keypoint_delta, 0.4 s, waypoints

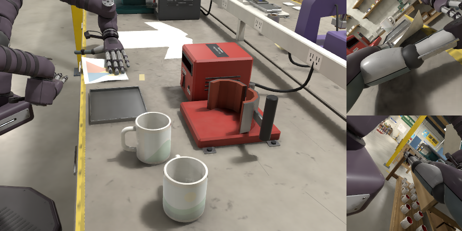R -420 586 1062, -8 89 45, -16 -46 87, 32, tips 61 118 82, 27 160 110, 4 170 117, -18 161 111, -42 137 96. L -225 535 1221, 10 94 -31, -24 33 91, 114, tips 139 3 33, 27 -160 110, 4 -171 116, -18 -158 115, -41 -136 96. Camera 1366, 1 50 87, 100 -3 0

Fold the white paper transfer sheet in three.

Rt500500500i500500500m500500500r500500500l499499500 L499506500501501499501500500t500500500i500500500m500500500r500497496l500499499
